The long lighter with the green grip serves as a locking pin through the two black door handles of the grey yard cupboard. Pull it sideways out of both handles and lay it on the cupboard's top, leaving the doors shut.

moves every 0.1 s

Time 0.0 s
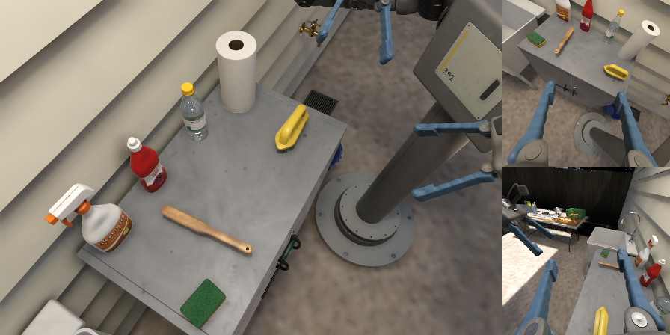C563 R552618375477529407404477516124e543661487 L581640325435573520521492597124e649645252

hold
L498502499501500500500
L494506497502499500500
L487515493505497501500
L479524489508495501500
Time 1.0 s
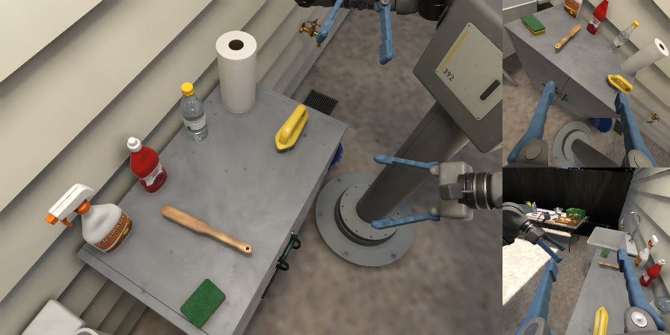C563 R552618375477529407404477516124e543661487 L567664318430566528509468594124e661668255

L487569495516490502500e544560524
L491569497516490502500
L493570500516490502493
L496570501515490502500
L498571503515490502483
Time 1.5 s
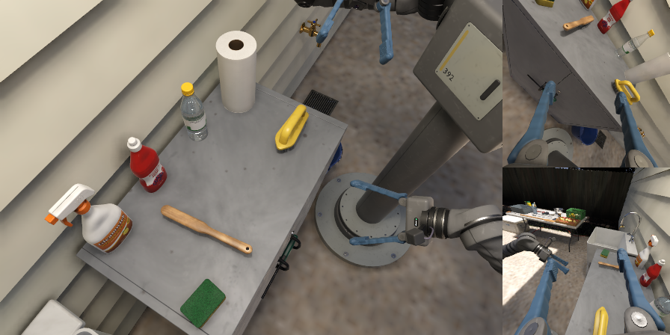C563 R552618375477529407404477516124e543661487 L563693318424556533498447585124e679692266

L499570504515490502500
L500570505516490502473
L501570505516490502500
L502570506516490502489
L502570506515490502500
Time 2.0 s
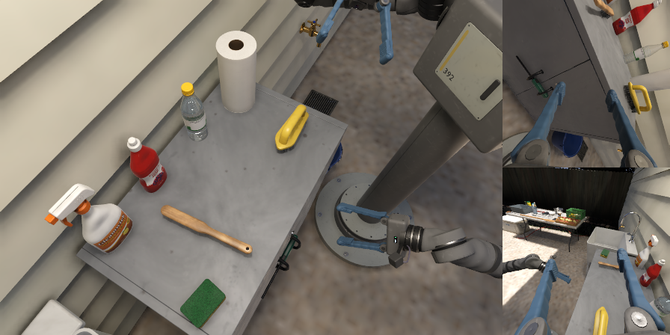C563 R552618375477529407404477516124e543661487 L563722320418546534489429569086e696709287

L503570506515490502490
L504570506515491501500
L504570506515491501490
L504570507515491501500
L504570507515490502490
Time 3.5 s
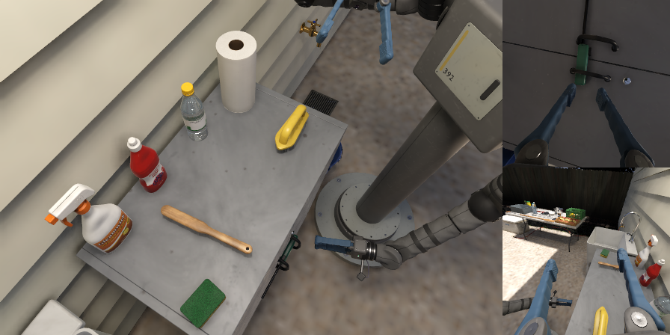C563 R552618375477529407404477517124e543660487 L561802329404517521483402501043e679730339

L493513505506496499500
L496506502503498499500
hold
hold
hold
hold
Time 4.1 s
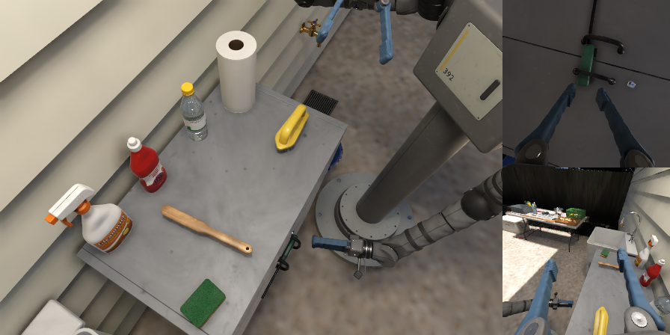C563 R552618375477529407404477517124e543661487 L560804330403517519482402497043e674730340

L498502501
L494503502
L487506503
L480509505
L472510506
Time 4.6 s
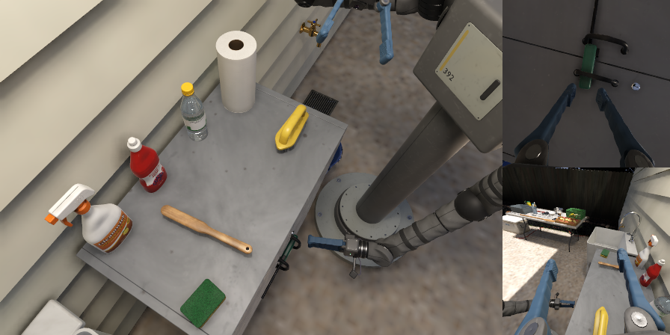C563 R552618375477529407404477517124e543661487 L555806331403517519482402497043e669730339

L468510507
L470507506
L474506505
L481504504
L486503503
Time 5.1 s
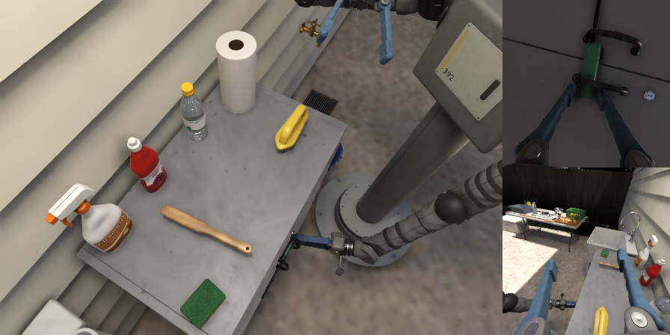C563 R552618375477529407404477517124e543661487 L545809333403517519482402497043e651728336

hold
L496501501
hold
L499500500499501500460
L500500500499501500460
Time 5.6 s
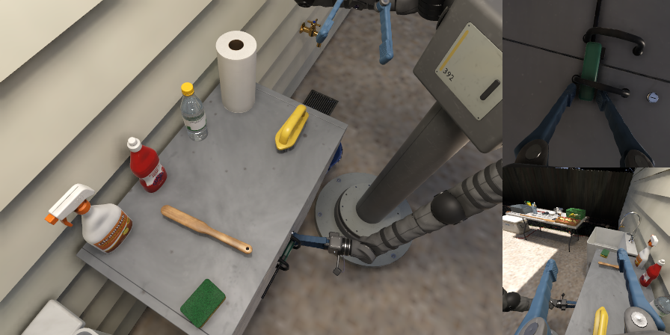C563 R552618375477529407404477517124e543661487 L543809334403517519482402497043e648727335

L500500500500500500460
hold
L500500500500500500460
L500500500500500500490
L500500500500500500490
L500500500500500500490
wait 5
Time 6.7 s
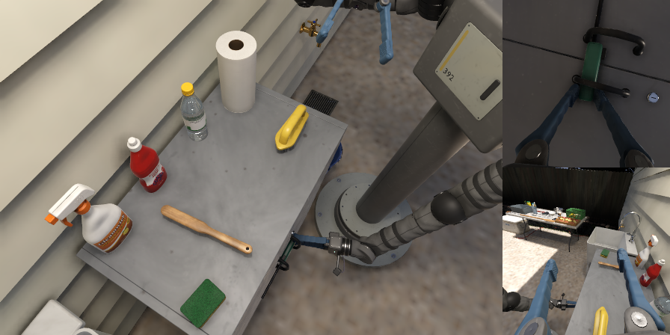C563 R552618375477529407404477516124e543661487 L543809334403517519482402497031e648727335

L503497503
L507493506
L512489513
L516487520500500500500
L521486531499500498500
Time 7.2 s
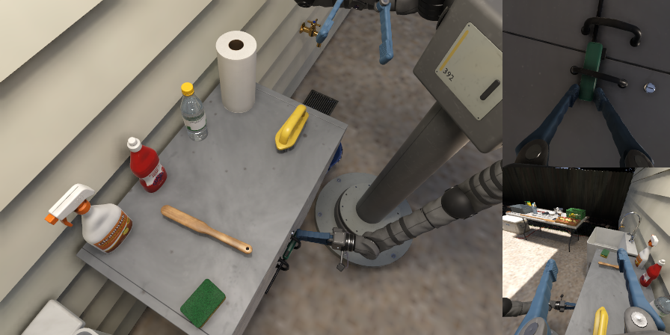C563 R552618375477529407404477516124e543661487 L547806338404518519481402497031e658729341

L525485539498501496500
L529487544496501493500e558499536
L529488544494502490500e556496528
L526491536492503488500e550495510
L520493525491504486500
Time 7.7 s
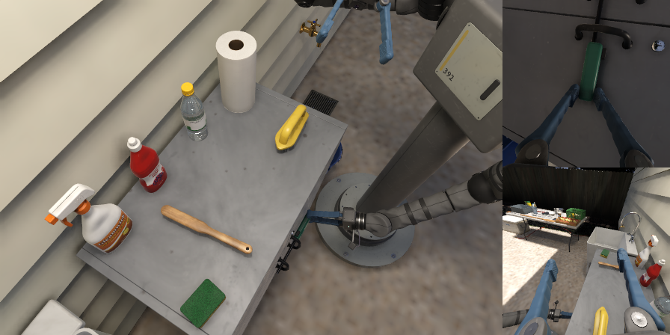C563 R552618375477529407404477516124e543661487 L558802355408533520467406506031e682729353

L508490520492505489500e525499442
L495485521495504493500e500499413
L498490517497503495500e480494397
L512501507497503495500e471487400
L515503505498503496500e475486429
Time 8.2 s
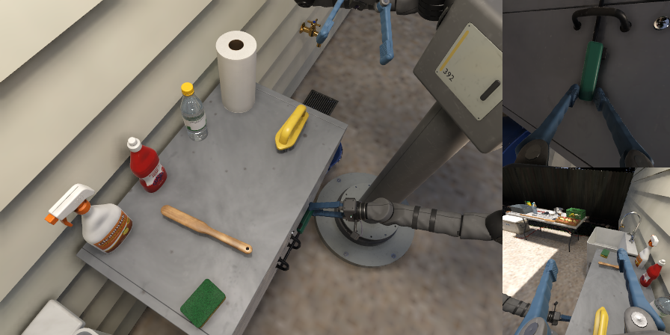C563 R552618375477529407404477516124e543661487 L561799361413545520457411514031e684728321

L514506502497502495500e483490458
L509504499497502495500e491494478
L505501503497501495500e493496486
R500500500 L504500505497501496500
L505500505497501496500
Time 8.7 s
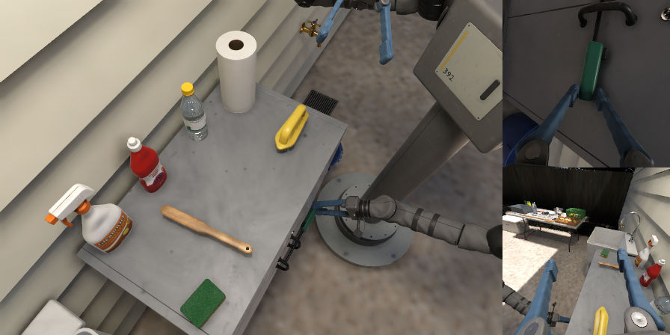C563 R552618375477529407404477516124e543661487 L564800362416551519452414519031e679725309

L509498511495502492500
L515496521492503487500
L520495531489503482500e478497492
L526495537487504479500
L528494539487505479500
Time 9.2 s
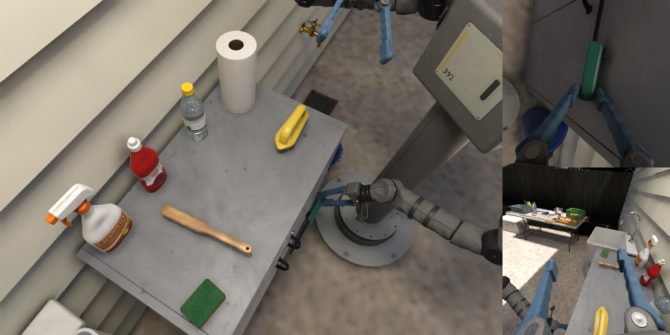C563 R552618375477529407404477517124e543661487 L571798372429569514437429530031e672723305

L527493539488505481500
L522494533491503485500
L515494526494502489500
L509496516496501493500
L504498508
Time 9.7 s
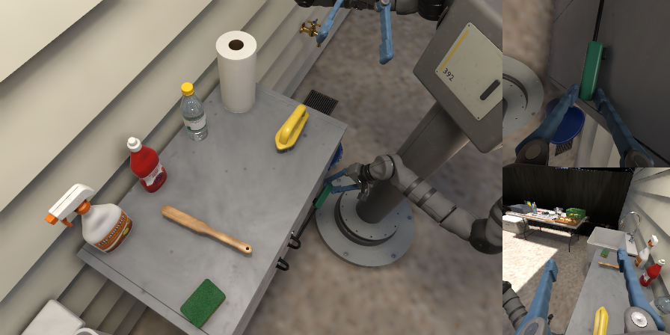C563 R552618375477529407404477517124e543661487 L578796383443582509427445540031e668726314

hold
hold
hold
L502496500501500499500
L504491500503501498500
L509480499505503494500
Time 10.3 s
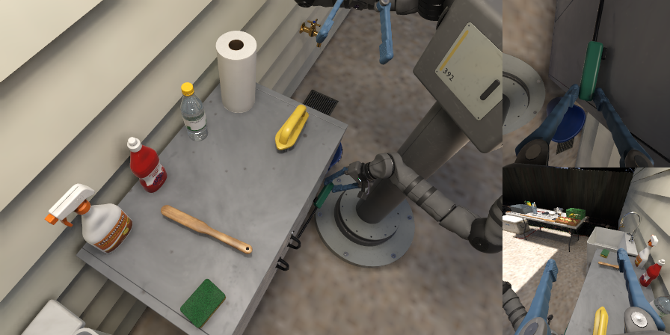C563 R552618375477529407404477517124e543661487 L579795384444583509426446540031e668726314

L512467497507504492500
L512453494508505491500
L511443489507505491500
L506437484505504493500
L502435480502502496500
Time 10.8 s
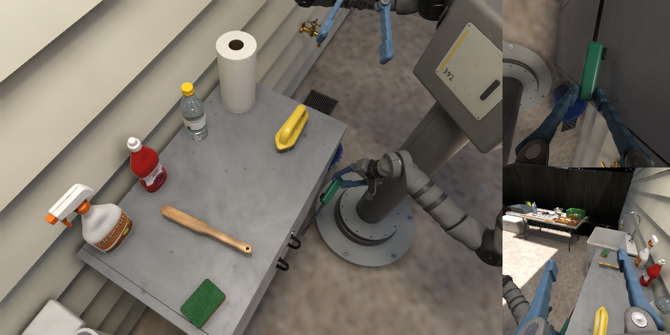C563 R552618375477529407404477516124e543661487 L584776380455587521423450539031e668723304

L496435476498501499500
L492437472495500502500
L487438469493499504500
L484440467491499505500
L481441465489498506500
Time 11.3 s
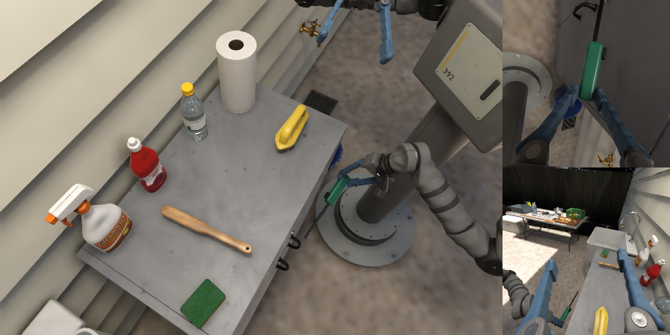C563 R552618375477529407404477516124e543661487 L580750369453587516424451542031e663719298

L479442465488499507500
L478441465488500507500
L476441466488501506500
L473442468488503505500
L469443471489506504500
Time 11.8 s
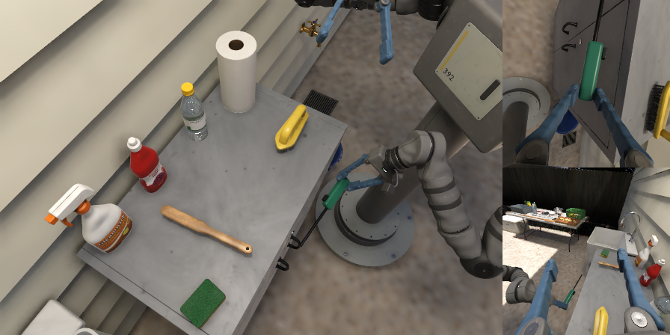C563 R552618375477529407404477517124e543661487 L571726355445584503429452551031e649715296

L462446476490510503500
L457452482491515501500e451470489
L452463491494519500500e457473494
L449473498496521499500e464479500
L449483504498522498500e468483506
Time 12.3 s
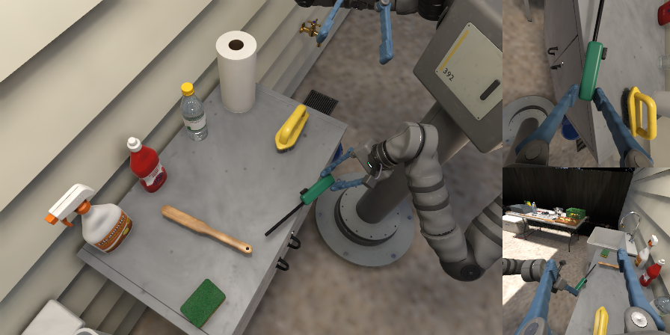C563 R552618375477529407404477517124e543661487 L554708348446584505442458570031e630704292

L450490508498523497500e469485511
L453495509498523495500e468485514
L455500509497522494500e467484516
L461505508497520493500e470486518
L467511508497516494500
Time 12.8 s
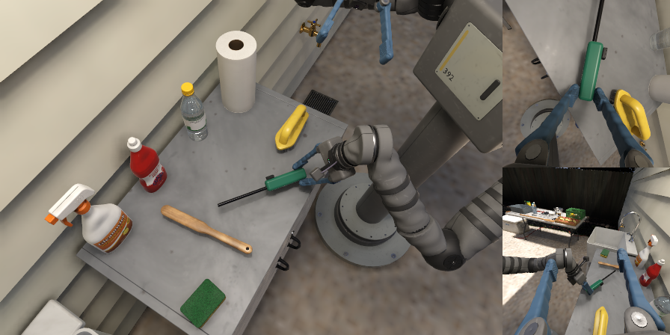C563 R552618375477529407404477517124e543660487 L534706351457588518464465587031e616697298

L477515506497512496500
L486517503498507498500
L493516501
L497513500
hold
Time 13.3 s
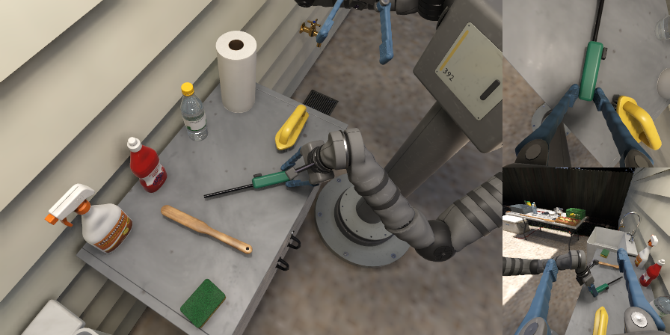C563 R552618375477529407404477517124e543661487 L528712352463591520473469591031e613697302

hold
hold
hold
L500500500500500500524
hold
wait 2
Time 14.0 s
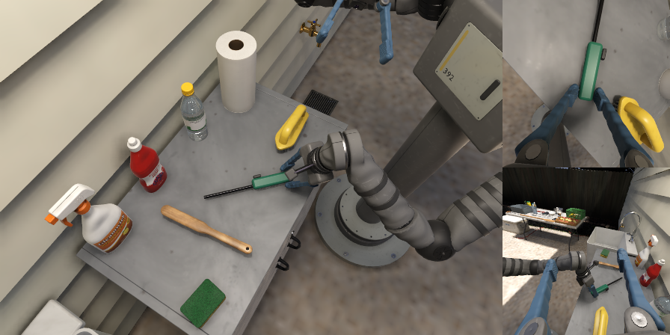C563 R552618375477529407404477517124e543661487 L528713352463591520473469591042e613697303

hold
hold
L501500500
L502497500
L504492498500500500506
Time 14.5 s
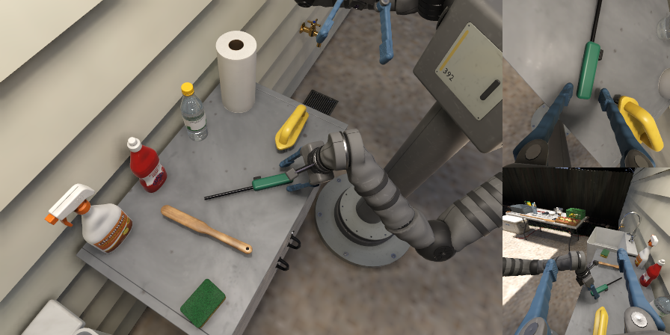C563 R552618375477529407404477516124e543661487 L528712353462591520473469591055e613697302

L507482496
L511474494500500500514
L516467491501501501500e499484480
L521463488502501503508e504485476
L526460485504500506500e513488471
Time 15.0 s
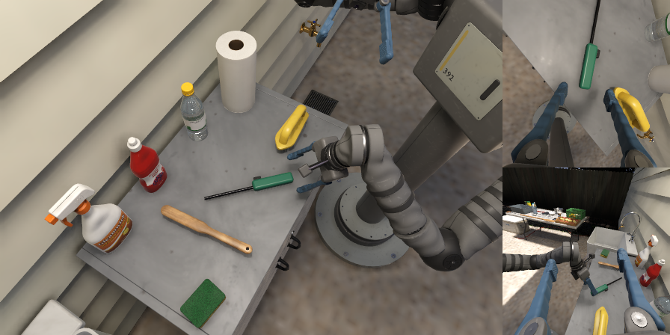C563 R552618375477529407404477516124e543661487 L534700349460589521474467591077e613692296

L530459483505500508508e519491468
L530462483505500508500e522494470
L527468485505500507500
L520476489504500505500
L513484493503500504500
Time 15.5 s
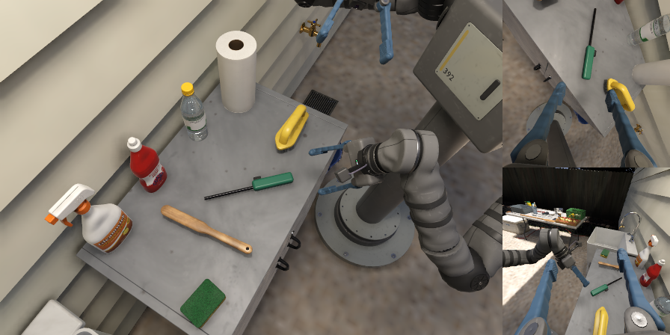C563 R552618375477529407404477516124e543661487 L545687343451583526477458588085e621690284

L507491496
hold
L501499499
hold
hold
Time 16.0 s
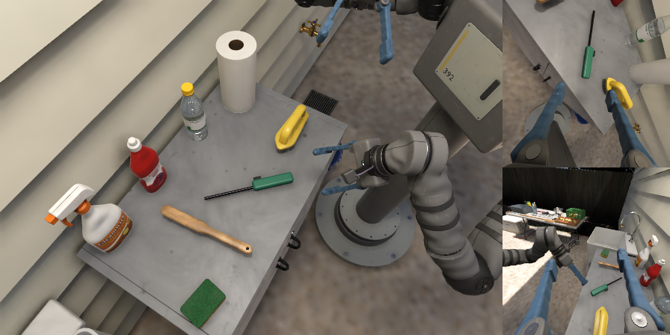C563 R552618375477529407404477516124e543661487 L546685342450582527478457588085e623689283

hold
hold
hold
hold
hold
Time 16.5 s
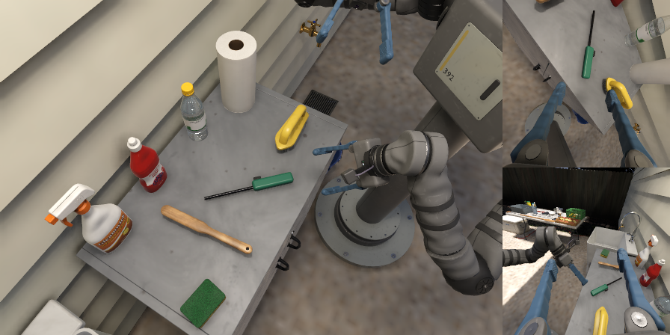C563 R552618375477529407404477516124e543661487 L546685342450582527478457588085e623689283

done
